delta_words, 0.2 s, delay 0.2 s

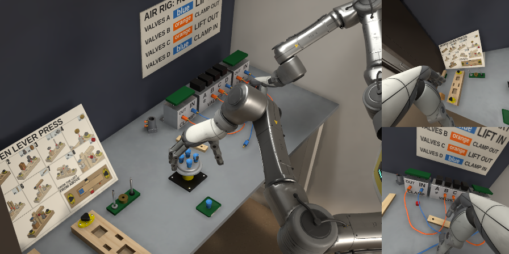R 267 1164 1535, -24 95 -18, -56 2 83, 27, tips 15 21 122, 17 81 124, 7 47 80, -10 43 71. L 42 922 965, 0 100 0, 100 0 6, 104, tips 9 10 133, 25 -112 135, 6 -113 135, -11 -113 131. Base. Camera 1276, 2 64 77, 100 -3 0

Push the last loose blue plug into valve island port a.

R left 16 down 26 near 87 tipaway 1 ccw 23 open 1t500500500i500500500m500500500r500500500 L right 0
